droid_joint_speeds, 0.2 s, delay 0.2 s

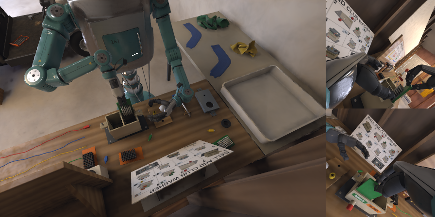R joints 69 36 -75 130 33 -100 83, 432 -112 222, 5 0 -100, 100 -3 5, 0, tips 15 38 124, 22 52 125, 4 53 125. L joints 34 7 -17 58 106 -68 -5, 506 6 185, -42 -91 0, -91 42 0, 80, tips 15 0 125, 21 -94 126, 4 -94 125. Torso joints 368. Base. Camera 902 -96 863, -47 20 -86, 40 92 0

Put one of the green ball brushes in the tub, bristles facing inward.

[-0.22, 0.02, -0.15, -0.12, -0.30, 0.21, 0.03, 1.00, 0.000, 0.000, 0.000, 0.000, 0.000, 0.000, 0.000, 0.000, 0.000, 0.00, 0.00, 0.00, -0.01, 0.00, 0.00, 0.00, 0.17, 0.000, 0.000, 0.000, 0.000, 0.000, 0.000, 0.000, 0.000, 0.000, 0.000, 0.000, 0.000, 0.00]
